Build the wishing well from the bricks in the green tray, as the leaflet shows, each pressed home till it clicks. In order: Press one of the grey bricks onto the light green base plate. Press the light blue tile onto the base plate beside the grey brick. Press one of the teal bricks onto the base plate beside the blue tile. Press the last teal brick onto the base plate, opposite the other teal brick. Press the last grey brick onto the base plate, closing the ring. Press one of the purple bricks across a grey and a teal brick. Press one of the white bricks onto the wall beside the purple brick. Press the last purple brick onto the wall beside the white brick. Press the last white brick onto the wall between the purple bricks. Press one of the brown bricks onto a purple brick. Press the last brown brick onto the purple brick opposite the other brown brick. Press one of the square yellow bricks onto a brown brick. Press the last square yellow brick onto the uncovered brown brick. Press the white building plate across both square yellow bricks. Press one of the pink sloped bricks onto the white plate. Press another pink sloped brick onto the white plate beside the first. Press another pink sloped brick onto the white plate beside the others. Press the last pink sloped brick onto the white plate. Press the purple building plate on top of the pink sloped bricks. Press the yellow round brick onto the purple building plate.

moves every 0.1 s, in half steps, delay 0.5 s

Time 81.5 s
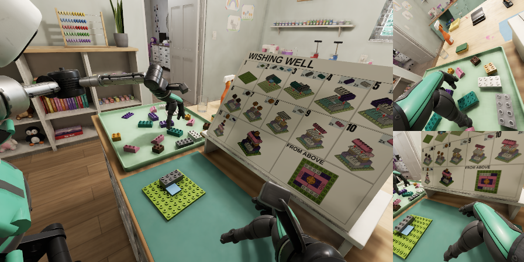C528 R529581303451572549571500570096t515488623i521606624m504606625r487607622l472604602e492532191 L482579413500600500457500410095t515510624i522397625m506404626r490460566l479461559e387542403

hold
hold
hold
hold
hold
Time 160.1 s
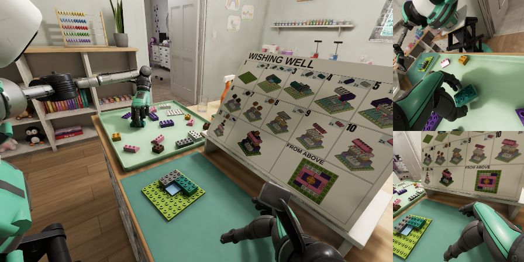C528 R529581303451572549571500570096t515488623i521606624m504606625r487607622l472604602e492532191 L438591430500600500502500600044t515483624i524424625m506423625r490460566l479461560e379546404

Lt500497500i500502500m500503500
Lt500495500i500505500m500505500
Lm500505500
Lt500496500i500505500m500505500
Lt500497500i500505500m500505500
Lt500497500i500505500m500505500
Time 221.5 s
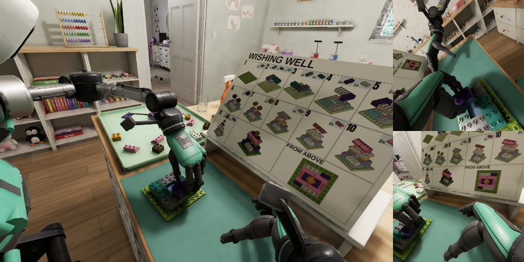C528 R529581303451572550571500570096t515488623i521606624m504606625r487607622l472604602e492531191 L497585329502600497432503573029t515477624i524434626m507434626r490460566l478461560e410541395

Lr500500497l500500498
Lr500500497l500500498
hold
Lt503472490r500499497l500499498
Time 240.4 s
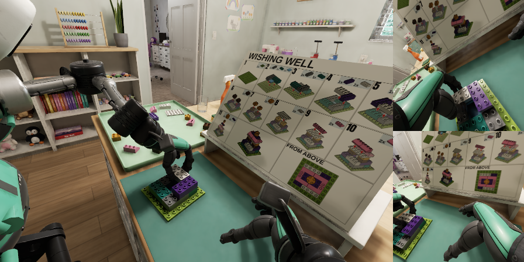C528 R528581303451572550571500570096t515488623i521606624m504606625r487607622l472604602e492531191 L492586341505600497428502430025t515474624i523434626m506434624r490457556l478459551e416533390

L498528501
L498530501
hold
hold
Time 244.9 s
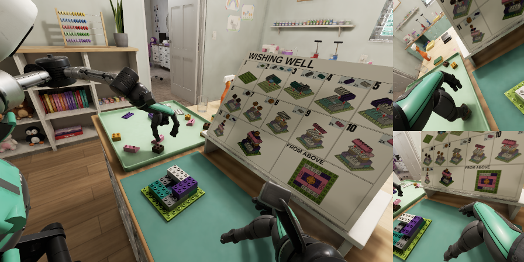C528 R529581303451572550571500570096t515488623i521606624m504606625r487607622l472604602e492531191 L475578383503600498424501435044t515483624i524424626m507424625r490460566l479461559e376532404

L462506591500504500500
L463502592501504502500
L461506594501504502500
L464504594501504502500
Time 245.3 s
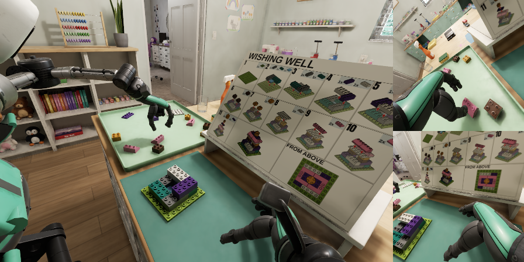C528 R529581303451572550571500570096t515488623i521606624m504606625r487607622l472604602e492531191 L469578401501600498422500437044t515483624i524424626m507424625r490460566l479461559e366534404

L464506594501504502500
L465508591503504500500
L467512587
L476524570
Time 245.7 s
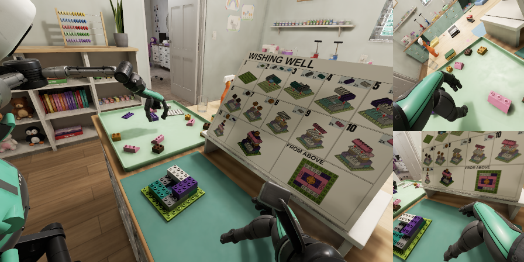C528 R529581303451572550571500570096t515488623i521606624m504606625r487607622l472604602e492531191 L459580423501600498420500440044t515483624i524424626m507424625r490460566l479461559e354535401

L483538549500502500500e504502502
L489542529
L494536512
L498528501
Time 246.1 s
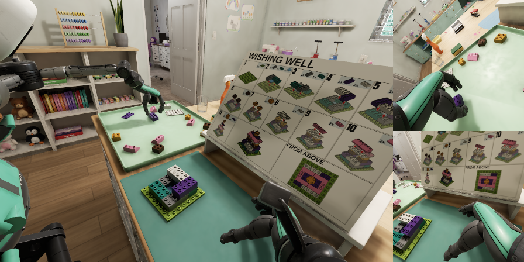C528 R529581303451572550571500570096t515488623i521606624m504606625r487607622l472604602e492531191 L452581443500600499418500442044t515483624i524424626m507424625r490460566l479461559e352536401

L500518500
L500508500
hold
hold
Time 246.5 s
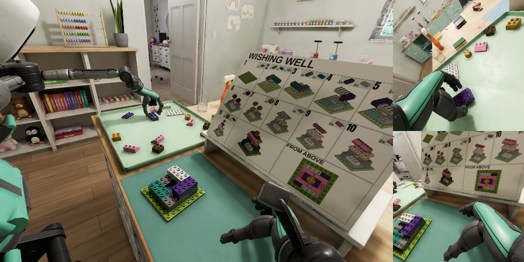C528 R529581303451572549571500570096t515488623i521606624m504606625r487607622l472604602e492531191 L449590451500600499418499443044t515483624i524424626m507424625r490460566l479461559e353537401

hold
L499496498500498500500t500495500i500506500m500505500
L499492498500496500500
Lt500495500i500506500m500505500
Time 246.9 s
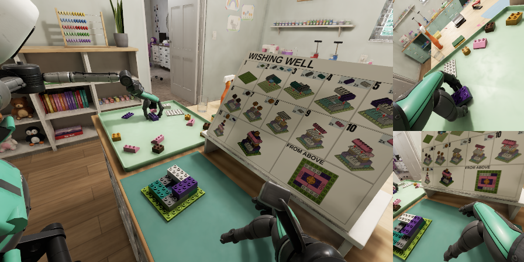C528 R529581303451572549571500570096t515488623i521606624m504606625r487607622l472604602e492531191 L449592451500600499418500443044t515483624i524424626m507424625r490460566l479461559e353538401

Lt500496500i500506500m500505500
Lt500496500i500506500m500505500
Lt500496500i500507500m500505500
Lt500501500i500501500m500506500
Lt500495499i500504499m500502499
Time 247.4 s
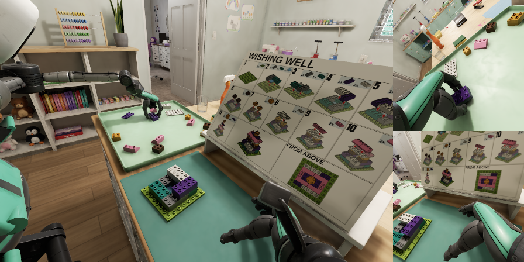C528 R529581303451572550571500570096t515488623i521606624m504606625r487607622l472604602e492531191 L449591451500600499419500442034t515479624i524430626m507429625r490460566l479461559e353538401

Lt501488498i499505498m499503498r500500498l500500498
Lt502482496i499507497m499504497r500500497
Lt502484497i499507498m500506498l501500497
Lt502484496i499509498m500507498r500500497
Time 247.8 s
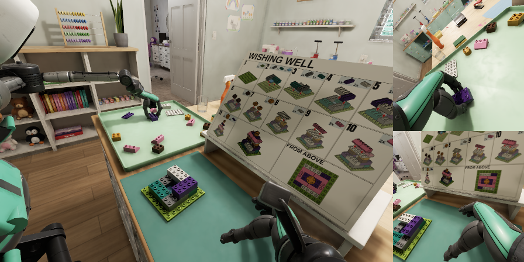C528 R529581303451572549571500570096t515488623i521606624m504606625r487607622l472604602e492531191 L449591451500600499419500442029t515477625i524434626m507433626r490460566l479461559e353538401

Lr500500497l501500497
hold
Lt501485496r500500497l500500498
Lr500500497l500500498
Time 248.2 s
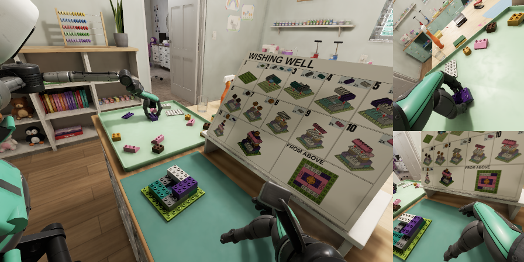C528 R529581303451572549571500570096t515488623i521606624m504606625r487607622l472604602e492531191 L449591451500600499419500442027t515476624i524434625m506433625r490460564l479461557e353538401

hold
hold
L500496500r499499498l500499499
L500490500
L502484499
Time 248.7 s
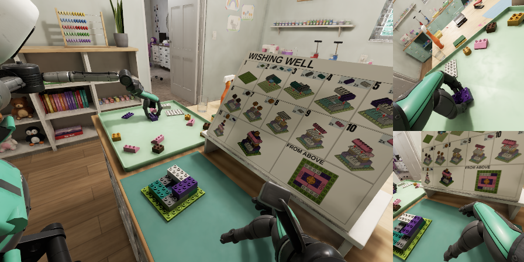C528 R529581303451572549571500570096t515488623i521606624m504606625r487607622l472604602e492531191 L449591451500600499419500442027t515476624i524435626m506433625r491460559l479461554e353538401

L500478497r500498499l500499499
L500472500
L498472501
L500482500
Lr499499499l500499500
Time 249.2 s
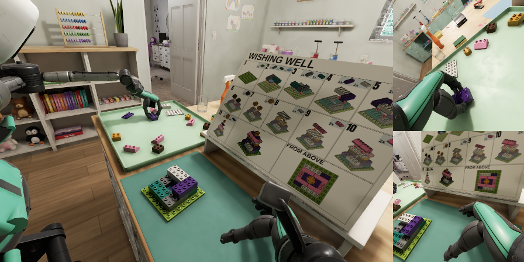C528 R529581303451572549571500570096t515488623i521606624m504606625r487607622l472604602e492531191 L449590451500600499419499442027t515476624i524435626m506433625r490460557l479460552e353538401

hold
hold
L501494494t503477494i498513496m499511496r500500501
L503488485t504469489i497517494m499515494
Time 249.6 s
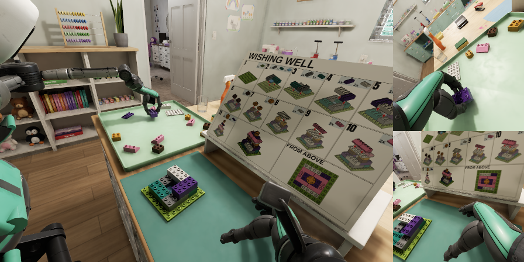C528 R529581303451572550571500570096t515488623i521606624m504606625r487607622l472604602e492531191 L449585450500600499419500442027t515476624i524435626m506433625r490458556l478459551e353537401

L506478472r500499500
L511470459500498500500t503468489i497518494m500515494
L514472446500488500500i498518494
L515480438500478500500
L515488435500470500500
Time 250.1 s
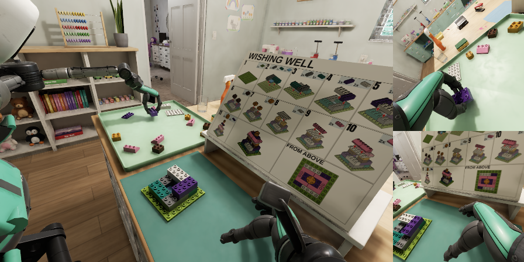C528 R529581303451572549571500570096t515488623i521606624m504606625r487607622l472604602e492531191 L449584450500600499419500442026t515476624i524435626m506434625r490458556l478458551e352536401

L516496436500466500500
L516500436500466503500e525490506
L516498436498466501500e532488508
L516496436500464500500e537490509
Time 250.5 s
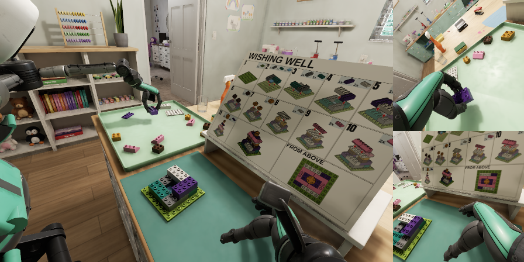C528 R529581303451572549571500570096t515488623i521606624m504606625r487607622l472604602e492531191 L452579440500600500422500437026t515476624i524435626m507434625r490457556l478458551e351535400

L516502436498464501500e547496511
L520496438498466501500e555492508
L518500438500466503500e560494509
L518494435500464500500e565490505
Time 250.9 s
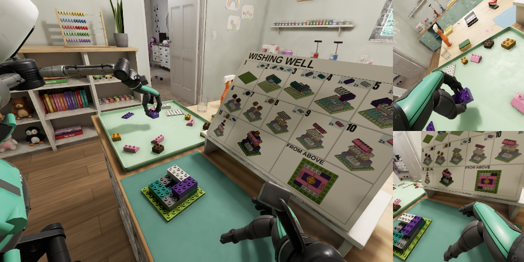C528 R529581303451572550571500570096t515488623i521606624m504606625r487607622l472604602e492531191 L455578426500600500440500420026t515476624i524436626m507434625r490457556l478458551e356533402

L515504435498464501500e569498504
L518496438500464500500t504467488e570492499
L515500438500464503500e573494496
L516496436500466500500e574480491
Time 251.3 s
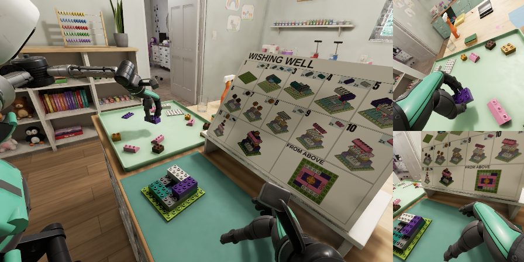C528 R529581303451572550571500570096t515488623i521606624m504606625r487607622l472604602e492531191 L459577413500600499463499407026t515476624i524436626m507434625r490457556l478458551e366532403

L518500438498466501500e573468486
L518498438498464501500e572458479
L518498438500464500500e572454472
L518498438500466500500e568454467
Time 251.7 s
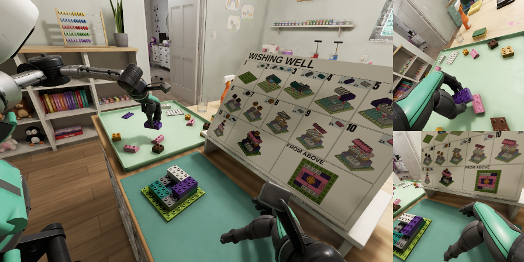C528 R529581303451572549571500570096t515488623i521606624m504606625r487607622l472604602e492531191 L462578399500600500489500401025t515476624i524436626m507434625r490457556l478458551e381531403

L516498439498466501500e567460463
L518498438498464501500e564460458
L516500436500464500500e561458452
L516498436500466500500e557456450
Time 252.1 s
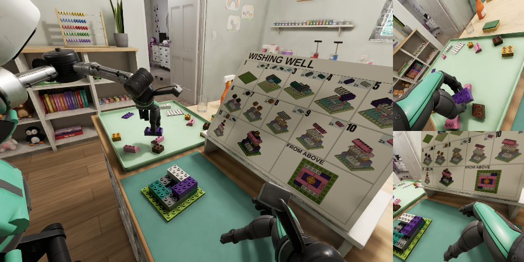C528 R529581303451572549571500570096t515488623i521606624m504606625r487607622l472604602e492531191 L466578386500600499516499401025t515475624i524436626m507434625r490457556l478458551e397523399

Re499504498 L515500438498466501500e552462447
L516498439498466501500t505468488e547462443
L516496436499468498500e543462438
L518502425500476500500e543462428
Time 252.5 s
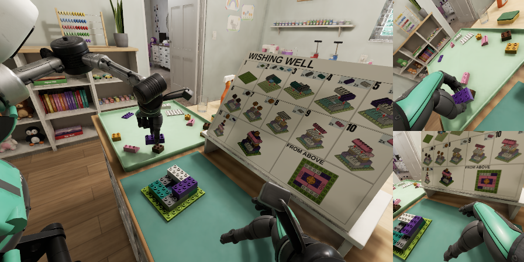C528 R529581303451572549571500570096t515488623i521606624m504606625r487607622l472604602e492531191 L470577373500600500541500409025t515475624i524436626m507434625r490457556l478458551e411513390

L520506418500486500500e543472426
L520504421e536474429
L515510432e529480434
L513512452e521484446
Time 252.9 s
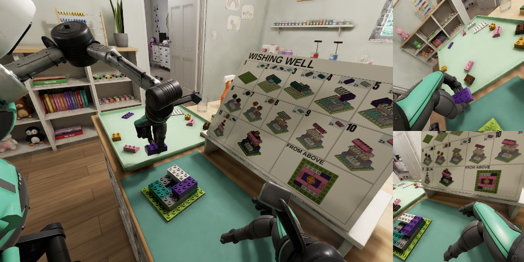C528 R529581303451572550571500570096t515488623i521606624m504606625r487607622l472604602e492531191 L473577361500600500560500420025t515475624i524436626m507434625r490457556l478458551e419507381

L508520468e514496463
L505518484e510500480
L502514493e505502491
Le502500496
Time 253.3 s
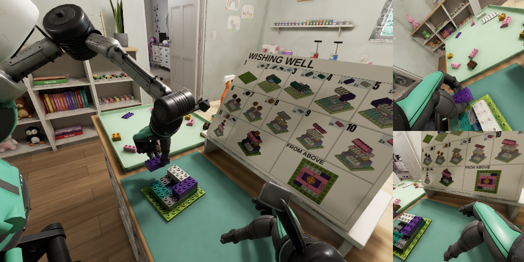C528 R529582303451572549571501570096t515488623i521606624m504606625r487607622l472604602e492532191 L477579344500600500570500428025t516475624i524435626m507434625r490457556l478458551e428501365

L497504500
hold
hold
L500498500
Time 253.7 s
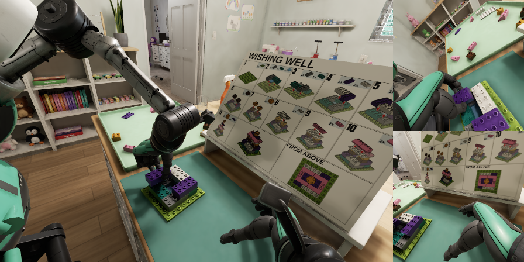C528 R529581303451572549571500570096t515488623i521606624m504606625r487607622l472604602e492531191 L479582336500600500570500428025t516475624i524435626m507434625r490457556l478458551e432499356

L501500502500496500500e501496494
L504502502499494498500e500492487
L506504501500494497500e502490483
L503504500502494499500e503494485
L502502499e501496489
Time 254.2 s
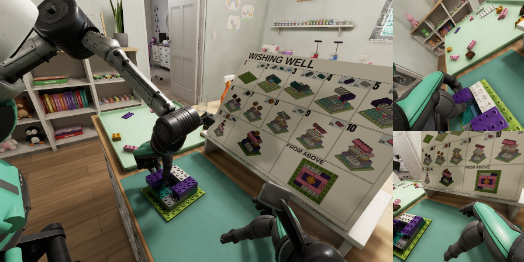C528 R529581303451572549571500570096t515488623i521606624m504606625r487607622l472604602e492532191 L479583336500600500569500428025t516475624i524435626m507434625r490457556l478458551e432499356

L500506500e502502496
L500504500
L500502500
L498504501
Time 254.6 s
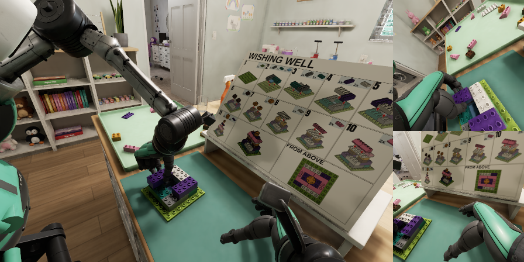C528 R529581303451572550571500570096t515488623i521606624m504606625r487607622l472604602e492531191 L480584337501600500572499431025t516475624i524435626m507434625r490457556l478458551e432497353

L498504501
hold
L500500500
hold
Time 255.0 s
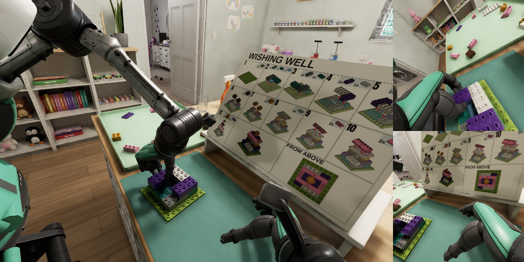C528 R529581303451572550571500570096t515488623i521606624m504606625r487607622l472604602e492531191 L480585337501600500573499432025t516475624i524435626m507434625r490457556l478458551e433498352

hold
hold
hold
hold
L500500500501498502500
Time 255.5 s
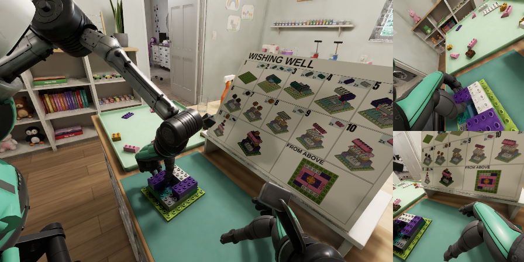C528 R529581303451572549571500570096t515488623i521606624m504606625r487607622l472604602e492531191 L480585337501600500573499432025t516475624i524435626m507434625r490457556l478458551e433498352

L500500500501496502500e503498488
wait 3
L498504501501500502500
L497508500
L497514500
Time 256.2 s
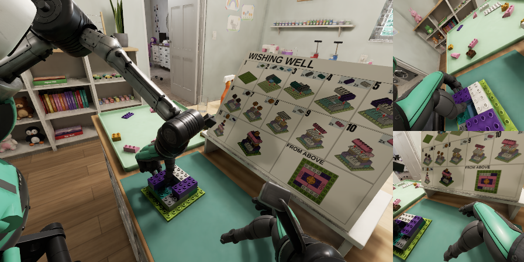C528 R529582303451572549571500570096t515488623i521606624m504606625r487607622l472604602e492532191 L480585337500600501574500433025t515475624i524435626m507434625r490457556l478458551e433498351

L498518501
L498520501
L498522501
L497522500500500500500t503468489
L499522498
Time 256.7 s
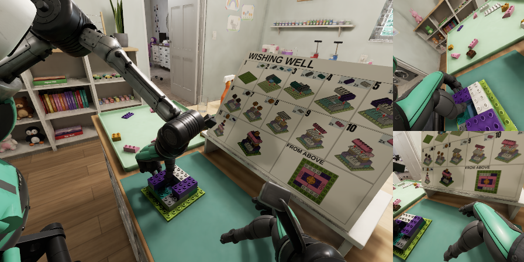C528 R529581303451572550571500570096t515488623i521606624m504606625r487607622l472604602e492531191 L480585337500600501574501433025t515475624i524436626m507434625r490457556l478458551e433498351

L500522500
hold
L500524500
hold
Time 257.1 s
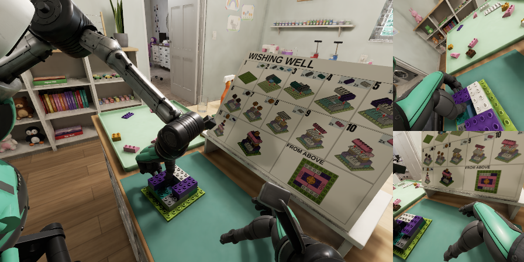C528 R528581303451572550571500570096t515488623i521606624m504606625r487607622l472604602e492531191 L480586337500600502574501433025t515476624i524436625m507435625r490457556l478458551e434498351

hold
L500524500
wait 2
L500504500
L500506500
L500504500
L499498498
L500498500
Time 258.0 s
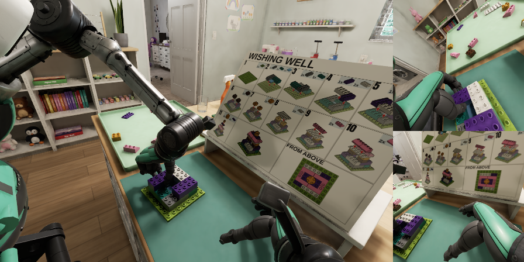C528 R528581302451572550571500570096t515488623i521606624m504606625r487607622l472604602e492532191 L480587337501600502574501433025t515476624i524436625m507435624r490457556l478458551e434499351

L500498500
hold
hold
Lt502483496i499509497m499508497
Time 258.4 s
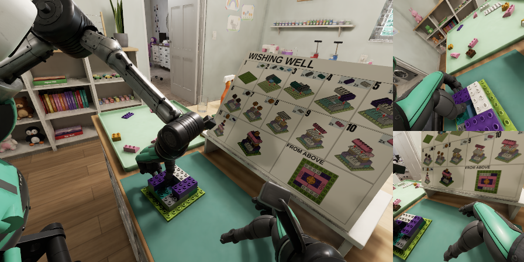C528 R529581303451572550571500570096t515488623i521606624m504606625r487607622l472604602e492532191 L480586337500600502574501433025t515476624i524436626m507435625r490457556l478458551e434498351

L500498500t500499500i500501500m500501500
L500496500t500501500i500499500m500499500
L500494500t500501500i500498500m500498500
L499492498t500501500i500498500m500498500
L499488498t500502500i500497500m500497500
L499482498t500506500i499490500m500492500r500502503l501502502
